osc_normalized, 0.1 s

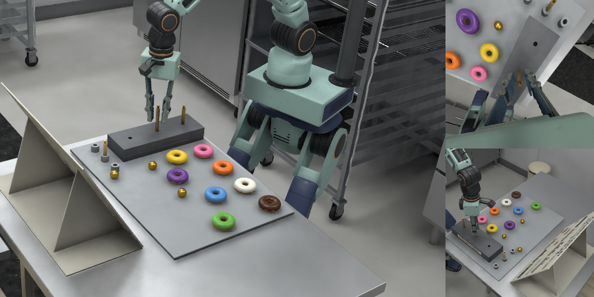R 470 -149 103, 0 0 -100, 42 -91 0, 26. Base. Camera 1871 941 1098, -72 -45 -52, -57 81 9

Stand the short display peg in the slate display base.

[0.000, 0.000, 0.018, 0.000, 0.000, 0.000, 0.63, 0.000, 0.000, 0.000]
